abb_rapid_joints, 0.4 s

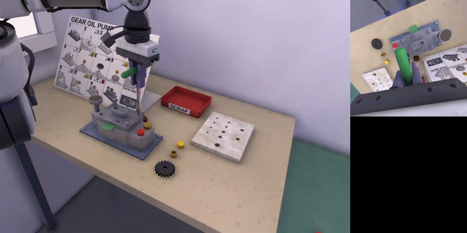R joints -67 100 78 124 75 95 126, 621 20 198, -1 0 -100, 10 100 0, 16. Torso joints 659. Base. Camera 124 -336 517, 74 34 -58, 46 -88 7
MoveAbsJ [-66.6,99.7,78.1,124.4,74.7,94.6,126.3], vmax, fine, tool0;
g_MoveTo 15.9;
Set_torso [658.6];
Set_base [0.0,0.0,0.0];

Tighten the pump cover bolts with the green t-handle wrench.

MoveAbsJ [-67.3,100.9,75.7,124.1,72.5,95.7,125.6], vmax, fine, tool0;
g_MoveTo 0.0;
